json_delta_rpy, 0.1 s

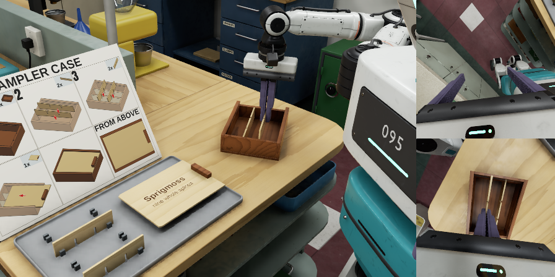R 127 -524 66, 0 0 -100, 88 -47 0, 3. L 248 278 331, 0 0 -100, 0 -100 0, 128. Base. Camera 526 456 638, -20 -83 -53, -97 23 1

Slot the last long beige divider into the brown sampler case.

{"right": {"position": {"x": 0.6, "y": -0.5, "z": -0.7}, "grip": 0.00}}
